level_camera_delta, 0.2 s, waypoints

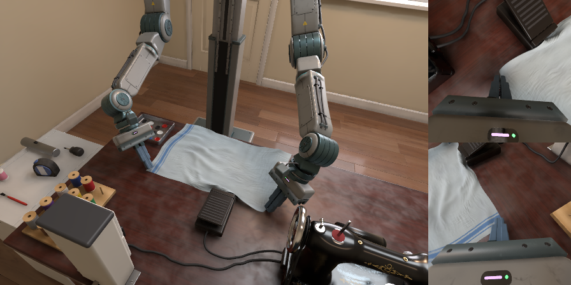R -176 580 518, 45 75 -48, -73 0 -68, 0. L 188 581 380, -39 90 -18, -42 0 91, 2. Camera 597, 4 68 74, 100 -5 0

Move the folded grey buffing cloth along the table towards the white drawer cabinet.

R503502503500500500501 L498503505500500500498
